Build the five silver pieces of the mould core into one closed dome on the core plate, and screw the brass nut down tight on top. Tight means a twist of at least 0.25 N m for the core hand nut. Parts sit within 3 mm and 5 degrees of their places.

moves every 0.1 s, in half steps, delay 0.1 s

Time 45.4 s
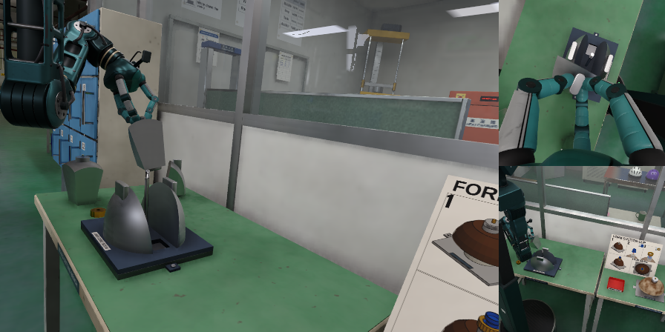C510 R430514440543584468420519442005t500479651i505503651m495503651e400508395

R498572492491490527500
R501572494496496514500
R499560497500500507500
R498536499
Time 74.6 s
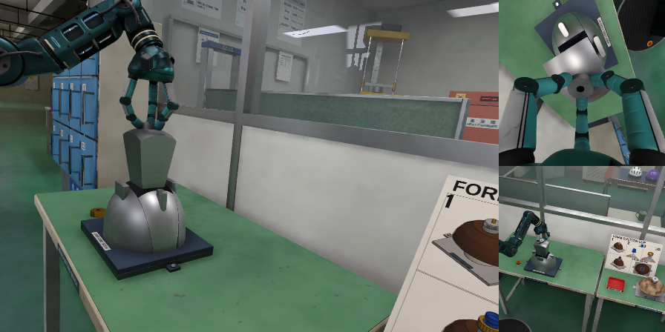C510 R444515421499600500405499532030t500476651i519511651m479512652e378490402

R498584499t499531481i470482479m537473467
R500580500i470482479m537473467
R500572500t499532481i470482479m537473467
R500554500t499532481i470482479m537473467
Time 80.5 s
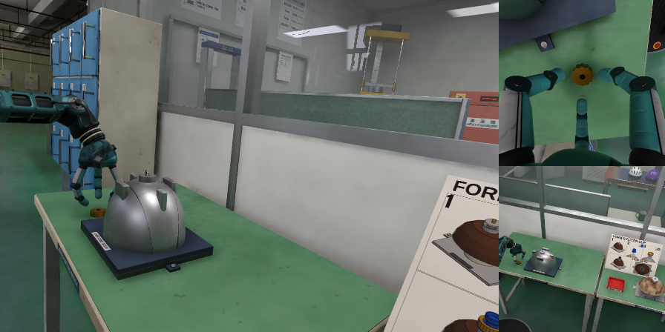C510 R402572455501600501400501507056t500464652i531518652m469518652e346504401

R499532497
hold
R500504500
hold
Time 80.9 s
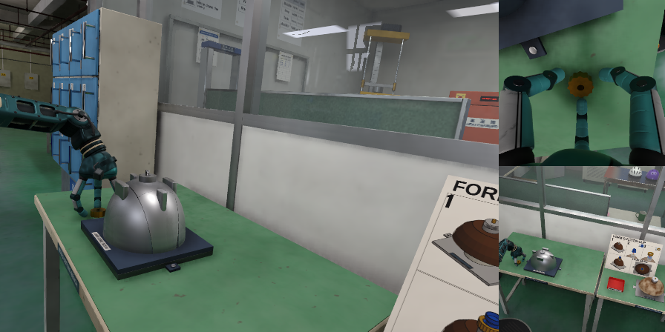C510 R401578454500600500400500507056t500463652i531518652m469518652e348503403

hold
hold
R500500500
R499502502t500505500i495497500m504497500
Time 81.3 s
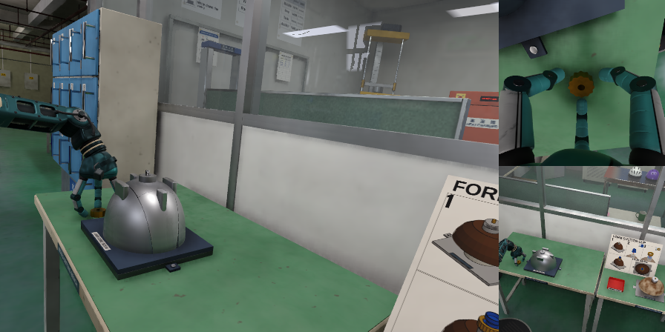C510 R401578454500600501400500507056t500463652i531518652m469518652e348503403

R499506502497500501500t500511500i490494500m509495500
R499506502t500512500i490494500m510494500
R499504502t500512500i490494500m510494500
Rt500503499i496498499m504498499
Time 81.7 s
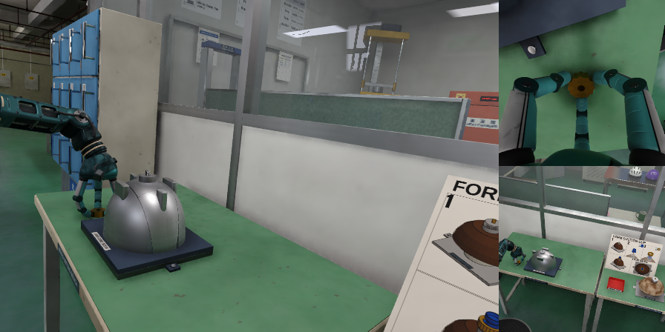C510 R401579455500600499400500507036t500474653i523513653m477514653e348502404

Rt500513493i483490490m516491491
Rt500524486i470483479m530483480
Rt500531481i463479470m537479471
Rt500531482m537479472
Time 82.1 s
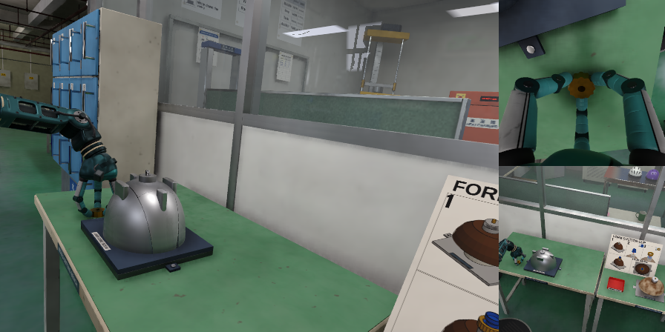C510 R401580455500600499400500507032t500476651i520512651m478513651e348502404

R501486498m537479472
R501466498i464479472
R512438491500502500500
R531412476500508500500
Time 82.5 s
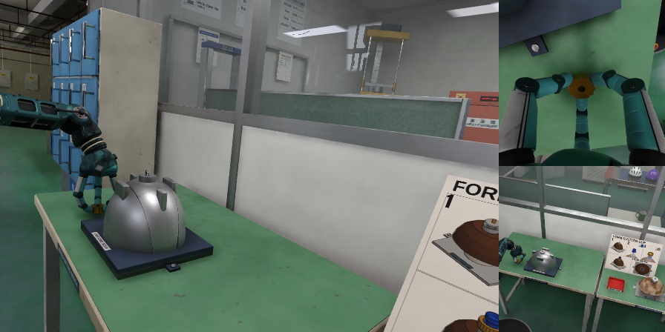C510 R401575455500600499400500507032t500476651i520512651m478512651e348503403

R546392467500512500500
R549380462499512502500
R550380460497512501500
R554388457497512501500
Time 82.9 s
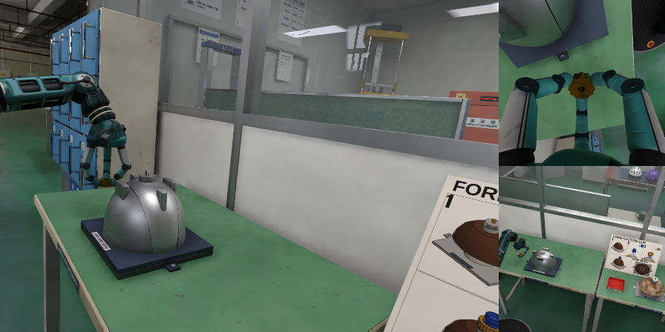C510 R410553448500600500401500515032t500476651i520512651m478512651e349503401

R563410449497514501500
R579436438500516500500
R591454431500516500500
R599454429500514500500
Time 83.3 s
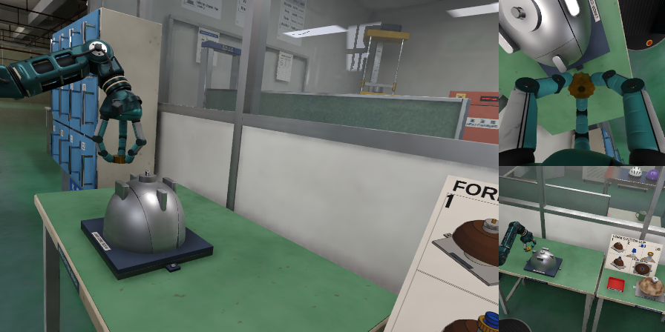C510 R424536436500600499403500525032t500476651i520512651m478512651e358500402

R593458435501512498500
R575470445501510498500
R549492462
R527514479499502497500
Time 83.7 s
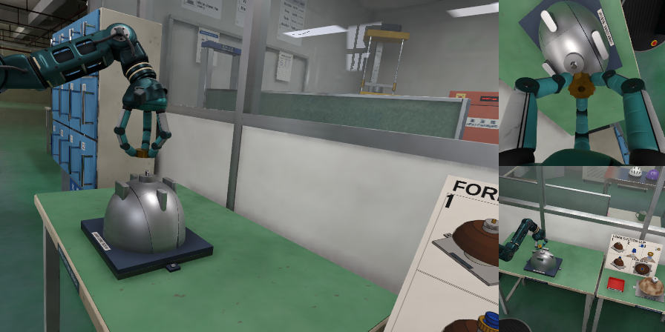C510 R442529424499600500406499533032t500476651i520512651m478512651e370495401

R511522490
R502514497
hold
hold
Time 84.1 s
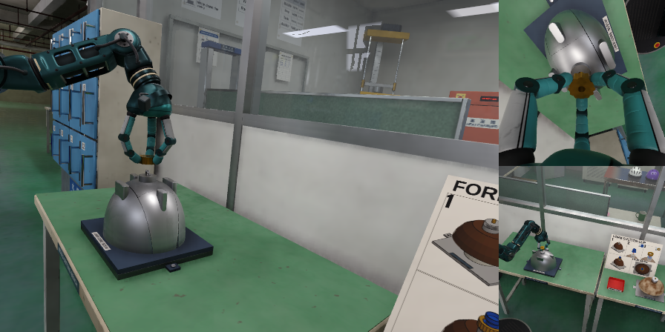C510 R444532422500600500406500533032t500476651i520512651m478512651e372495399

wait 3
R500500500
hold
R500500500
hold
hold
R500502500
R500506500
R500508500
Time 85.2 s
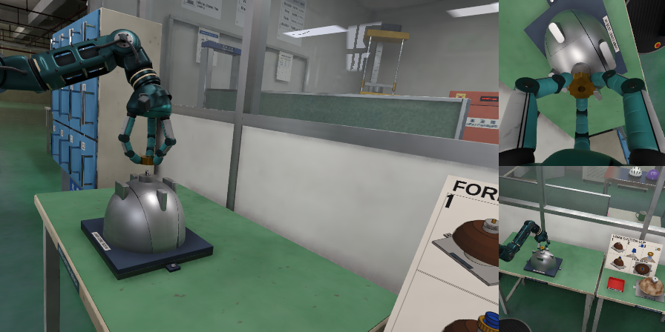C510 R444533422500600500406501533032t500476651i520512651m478512651e371495399

R500510500
R500510500498500499500
R500510500
R500510500
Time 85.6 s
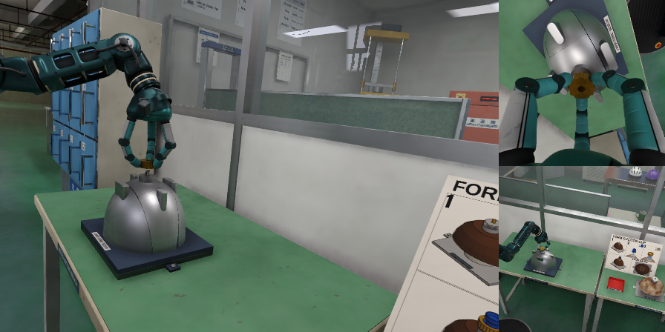C510 R445535422501600499406501533032t500476651i520512651m478512651e371496399

R501510498
R501510498m537478471
R500510500
R500508500
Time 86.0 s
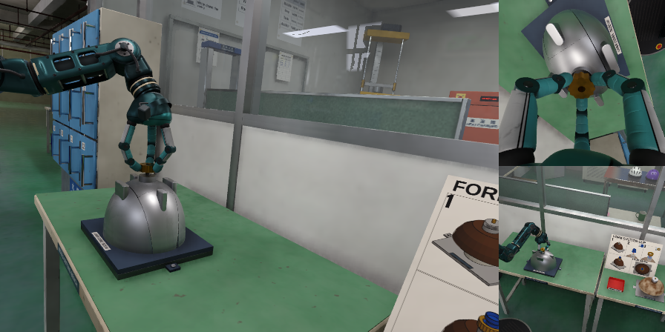C510 R445537422501600499406501533032t500476651i520512651m478512651e370496399

hold
R500500500
hold
hold
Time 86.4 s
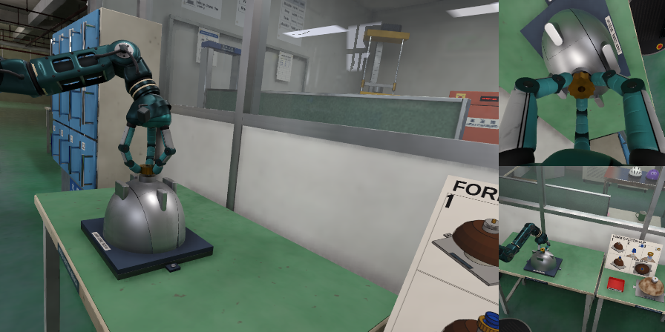C510 R445538422501600499406501533032t500476651i520512651m479512651e370496399

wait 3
R501500498t500519491i476486486m524485486
R503498502t500503499i495497499m505497499
R520502514t500499500i501500500m499500500
R531504530502500501500t500499500
R513506545t500497500i498499499m498501500
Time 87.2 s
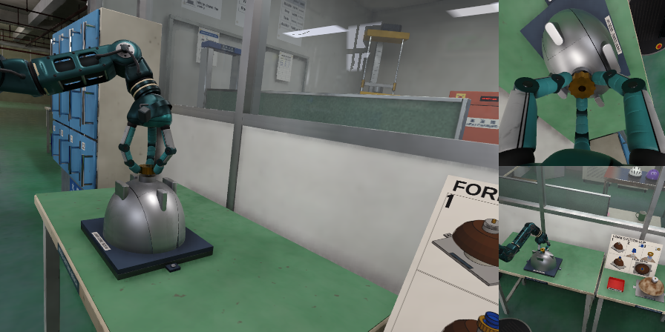C510 R445538422500600499406501533035t500475651i524514653m478513652e371495400

R481506551t500497500i493496498m497502500
R455504529t500492500i494497497m493504500
R445500490t500489501i500500498m490506501
R452500452i506504500
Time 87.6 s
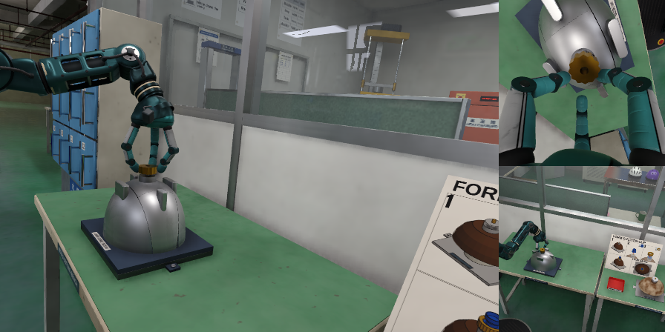C510 R443538429500600500406500533043t500471651i527515652m475515651e370495403

R470500426t500496500i506503501
R494504410
R520502428t500512498m499501500
R553498462
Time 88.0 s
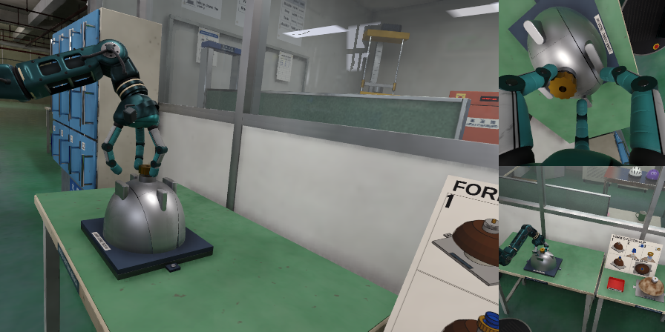C510 R438539419500600500405500533063t500456653i533519652m467519652e364500396

R572500497t500502500
R580500530t500500501
R569504544m513492499
R532504556m512493498
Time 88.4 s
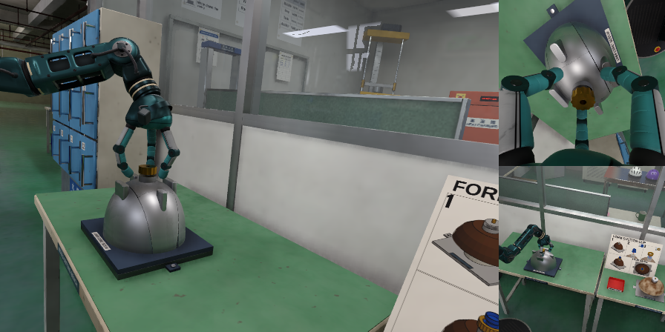C510 R449538417500600500405500532067t500461652i533519653m458524653e373495397

R491496562m503498500
R454494557m499500500
R430498554
R427500528i488493498
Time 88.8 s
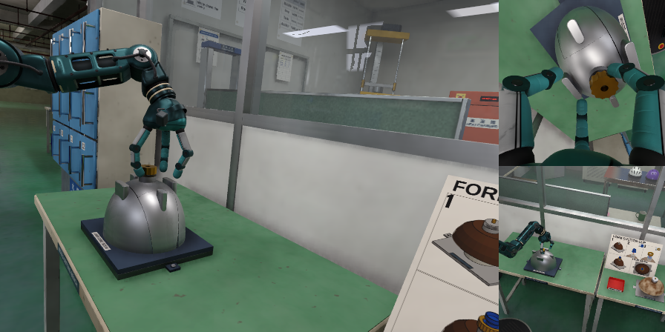C510 R450539425500600499406500533068t500461653i544525654m467519652e376492403

R434504489
R455502450i498499500
R477502421i501500500
R497504405t500509498
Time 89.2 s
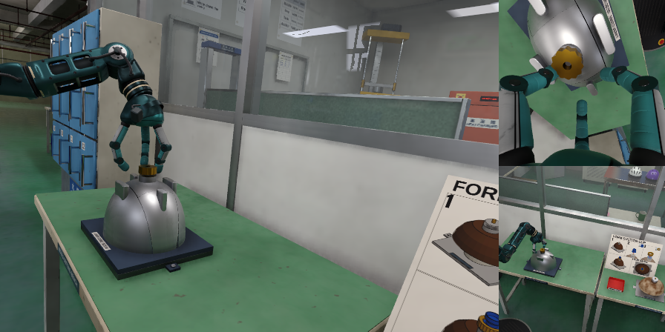C510 R439538429502600501405502532066t500453654i533519652m466519652e365498400

R519500425t500514498
R550496463t500505499
R569500497t500499500
R579500528
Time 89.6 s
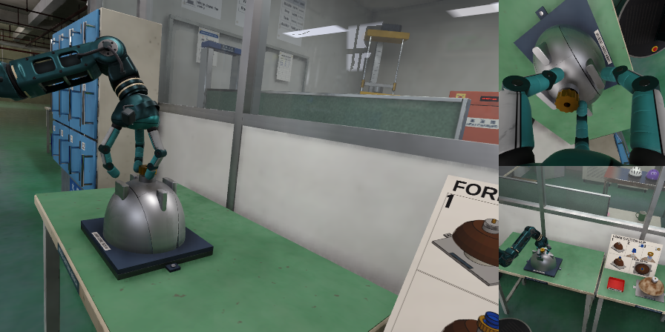C510 R441539413499600500405499533063t500463652i534520652m462522653e367498395

R572502543m512493498
R532502556m513493498
R492496563m503498500
R454494557
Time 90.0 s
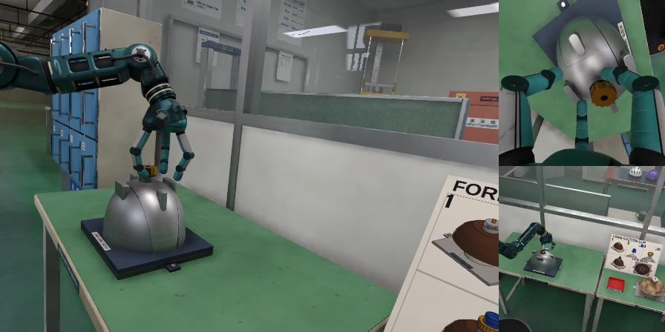C510 R454539422499600500406499533061t500461652i534520652m467519652e377492400

R431496552m498501500
R429498525i488493498m499501500
R438504486i494496499
R458504449i499499500
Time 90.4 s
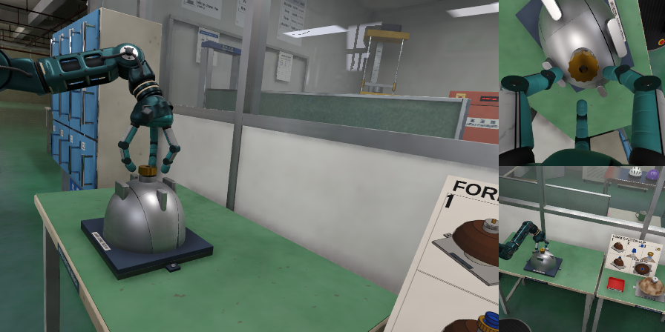C510 R442538430501600500406501533062t500461652i535520652m466519652e370495402

R476504423
R497506412t500510499
R521500433t500513499
R551496465t500504499
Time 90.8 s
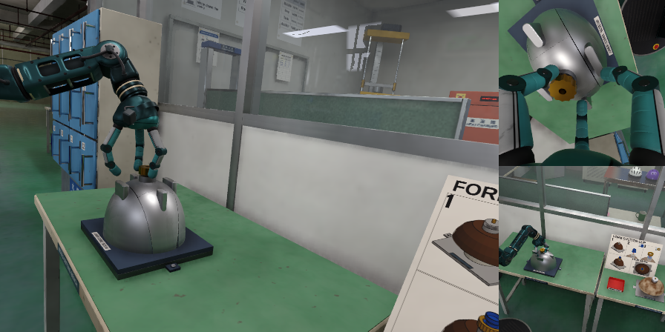C510 R438539418500600500406500533063t500458653i533519652m466519652e364500396

R569500497t500499500
R578500526
R568502543498504499500m513493499
R529502557m512493498
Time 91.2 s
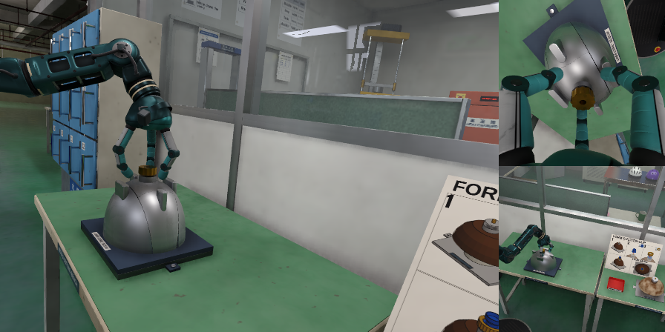C510 R448539416500600500405500532068t500461652i533519652m458524653e373495397

R491498565m503498500
R456498558m499500500
R433498553
R429500525i488493499
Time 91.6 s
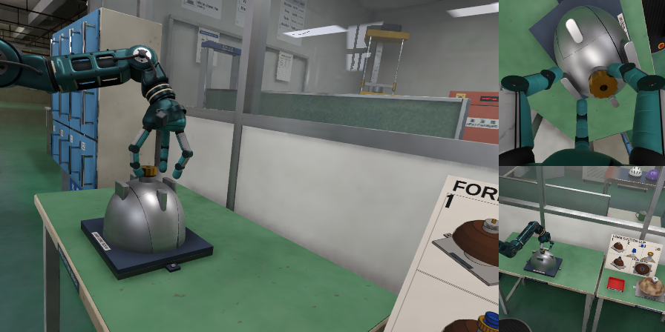C510 R450539426499600499406500533069t500460652i544525653m467519652e376492403

R436504487
R455502450i498499500
R476502423t500503500i501500500
R497504407t500511499
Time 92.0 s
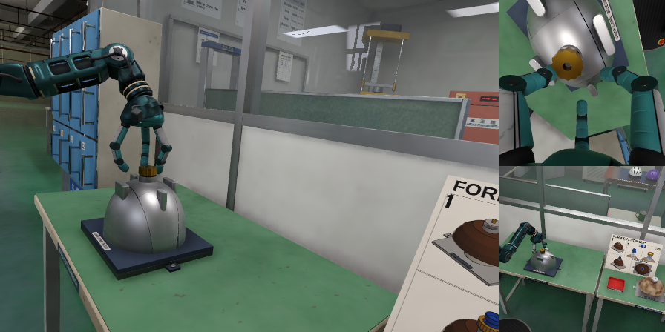C510 R439539428502600501405502532067t500452653i533519652m466519652e365498400

R522500429t500514498
R552496464t500505499
R569500497t500499500
R579500528
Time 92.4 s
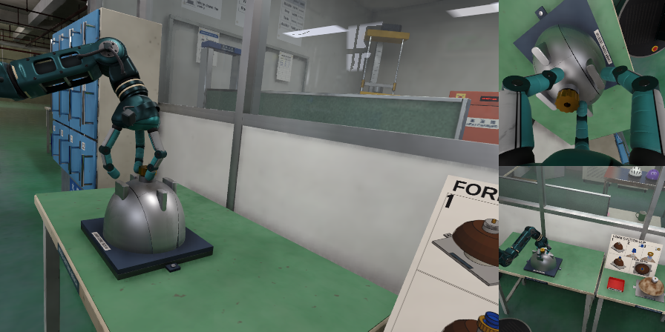C510 R441539413499600500406499533064t500463652i534520652m462522653e367498395

R569502544m513493499
R530502555m512493499
R491498562m503498500
R454494557
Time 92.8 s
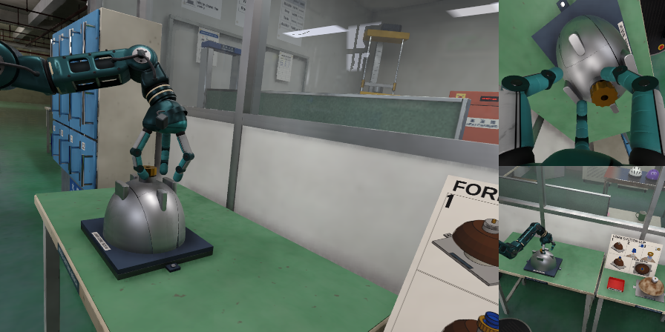C510 R454540422499600500406499534061t500461652i534520652m467519652e377492400

R431496552m498501500
R429498525i488493498
R437504488i494496499
R457504451i499499500
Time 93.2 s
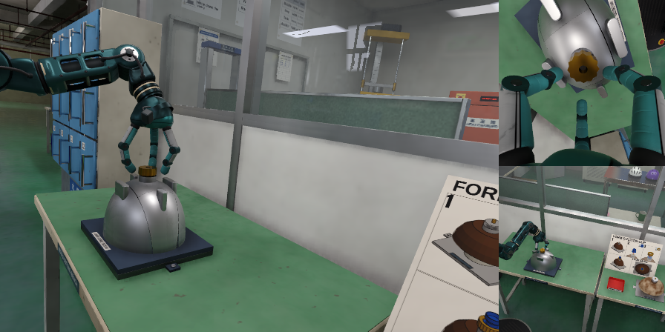C510 R442539430501600500406501534062t500461652i535520652m466519652e370495402

R476504423
R496504409t500510499
R521500431t500514498
R552496464t500505499
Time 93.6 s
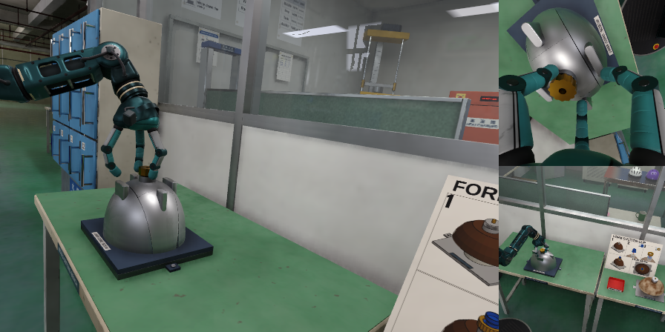C510 R438540418500600500406500533063t500458653i533519652m466520652e364500396

R565500497t500499500
R543498533
R507498551m512493499
R486498538m511494498
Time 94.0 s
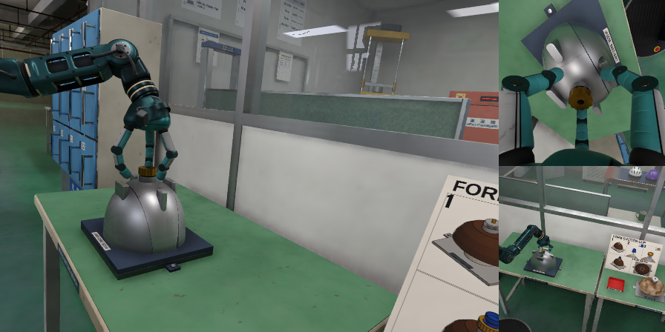C510 R446539417500600500406500533067t500461652i534519652m459524653e371496397

Rm503498499
R492496502m499500500
hold
hold
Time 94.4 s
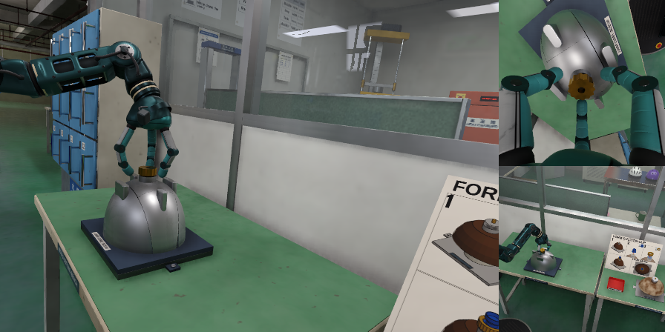C510 R444539421500600500406500534060t500461652i534519652m467519652e370496399

hold
R504502500
R503502499
R502500501
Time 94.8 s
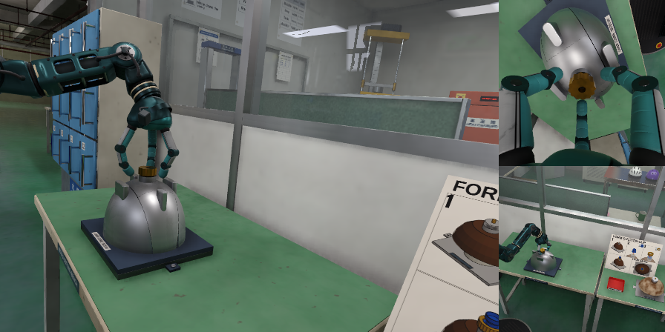C510 R445539422500600500406500534061t500461652i534519652m466520652e370496399

hold
R502500501
hold
R503500502
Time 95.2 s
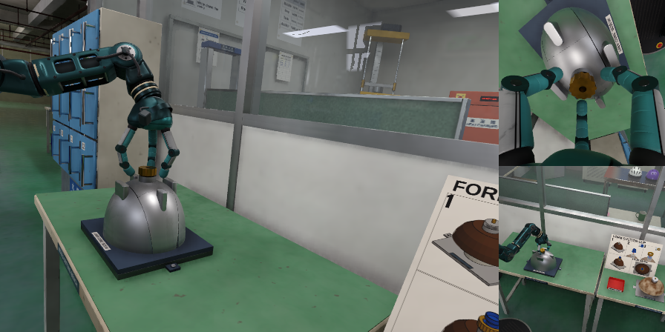C510 R445539422500600500406500534061t500461652i534519652m466520652e371496399

R517502515
R522502530
R501500540
R471500541
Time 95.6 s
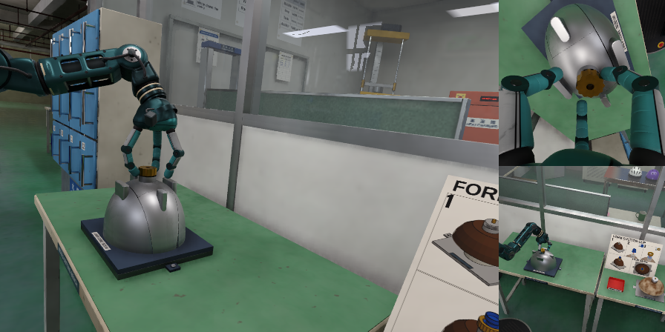C510 R448540424500600499406500534063t500461652i536521653m466520652e374493401

R449498516
R440500480
R454500449
R474502426
